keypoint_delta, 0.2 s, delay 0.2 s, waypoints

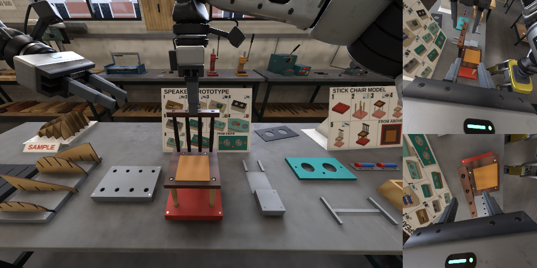R -18 128 316, 0 100 0, -1 0 -100, 58. L -186 101 281, 85 53 0, 0 0 -100, 40. Base. Head 0 35. Camera 1287, 0 57 82, 100 0 0

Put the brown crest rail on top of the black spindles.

R542480482498500515500499485 B500500500
